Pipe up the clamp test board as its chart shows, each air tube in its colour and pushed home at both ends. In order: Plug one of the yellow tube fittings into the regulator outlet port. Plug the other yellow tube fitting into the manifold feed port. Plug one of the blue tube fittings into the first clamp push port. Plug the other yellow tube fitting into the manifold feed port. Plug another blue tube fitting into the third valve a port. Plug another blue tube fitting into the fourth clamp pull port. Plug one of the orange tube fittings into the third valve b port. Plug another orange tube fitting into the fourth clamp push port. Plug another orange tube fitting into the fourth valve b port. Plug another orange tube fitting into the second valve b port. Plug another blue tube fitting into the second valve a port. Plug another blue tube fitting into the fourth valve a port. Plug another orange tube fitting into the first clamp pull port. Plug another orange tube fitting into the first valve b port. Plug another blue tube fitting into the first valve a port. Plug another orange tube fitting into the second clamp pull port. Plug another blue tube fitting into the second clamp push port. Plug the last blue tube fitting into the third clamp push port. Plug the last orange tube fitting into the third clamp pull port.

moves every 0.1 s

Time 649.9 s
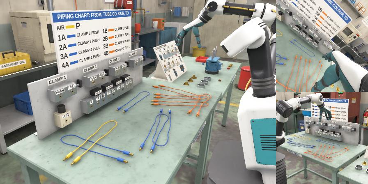C522 R569550537500600500412501548096t515488623i521606624m504606625r487607622l472604602e654517479

R500498498
R501496498
R502492498e502496502
R502487498e503490501
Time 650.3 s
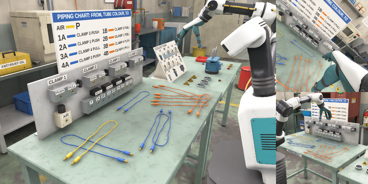C522 R569549537501600500412501547096t515488623i521606624m504606625r487607622l472604602e654516479

R502482498501500501500e503483501
R502479497e502478501
R502475498e502474500
R504469497501500501500e503473498
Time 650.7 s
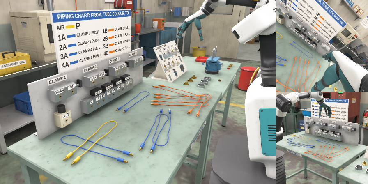C522 R571539536499600500412499547096t515488623i521606624m504606625r487607622l472604602e655507477

R507463495501500502500e507475496
R510462493501500503500e512477495
R511463493502500503500e514478496
R511465493502500503500e515479496
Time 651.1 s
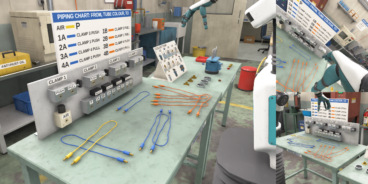C522 R575524534495600503412495547096t515488623i521606624m504606625r487607622l472604602e659496474

R511464493502500503500e514479495
R510466493501500503500e513480496
R510467493501500503500e513480496
R510466493502500502500e513480496
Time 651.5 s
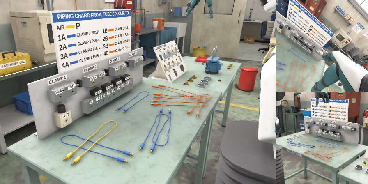C522 R579510532491600504412490547096t515488623i521606624m504606625r487607622l472604602e664487472

R510466493502500502500e513479496
R510465493501500503500e513479496
R509468493501500503500e512480498
R509467494e511480497
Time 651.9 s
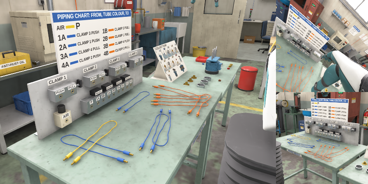C522 R583497530488599506413486547096t515488623i521606624m504606625r487607622l472604602e669478469

R508469494501500502500e511480497
R508469494502500502500e511480497
R507471494e511481498
R507469494501500502500e509480498
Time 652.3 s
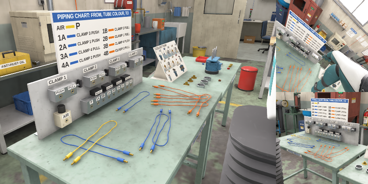C522 R586485528485599508413483547096t515488623i521606624m504606625r487607622l472604602e673469467

R506470495501500502500e509480499
R506470495501500502500e509481499
R505473496e508481500
R505471496501500501500e507480499
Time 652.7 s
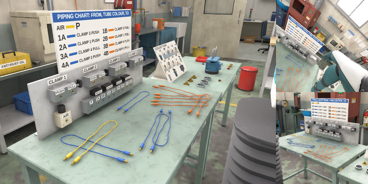C522 R589473526483598509414481547096t515488623i521606624m504606625r487607622l472604602e676460465

R504473496501500501500e508481500
R504472496501500501500e508480500
R504473496501500501500e508480501
R503475497e508481503
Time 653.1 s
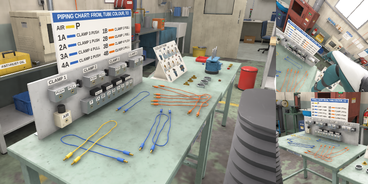C522 R591462525481598511414479546096t515488623i521606624m504606625r487607622l472604602e679451464

R501481497500500501500e508485505
R500487498e506491504
R499494499e503497503
hold
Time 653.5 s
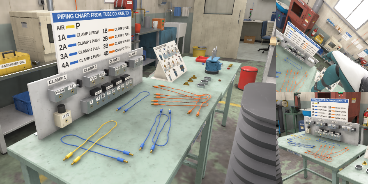C522 R592458525481598510414478546096t515488623i521606624m504606625r487607622l472604602e681446464

hold
hold
hold
B500500501
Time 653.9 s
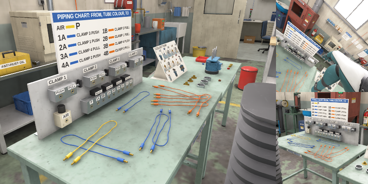C522 R591458525481598510414478546096t515488623i521606624m504606625r487607622l472604602e681446464

B502503507
B505509517
B507515528
B510520539
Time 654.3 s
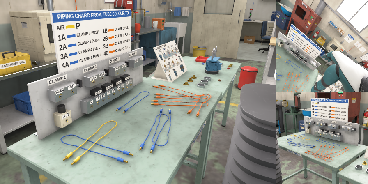C522 R580458520480598509411478541096t515488623i521606624m504606625r487607622l472604602e673445464

B513525549
B515530557
B516534564
B517537570
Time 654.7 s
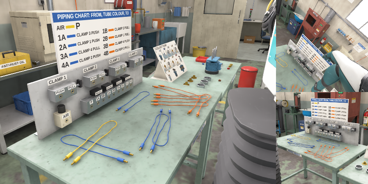C522 R549458504479598506406478527096t515488623i521606624m504606625r487607622l472604602e650445463

R500497498 B518539575
B518540576
B518541577
B518540577
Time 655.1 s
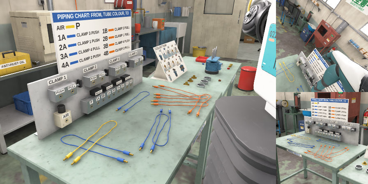C522 R511458472478598501402478504096t515488623i521606624m504606625r487607622l472604602e618445455

B518538574
B517535568
B515533563
B513529554
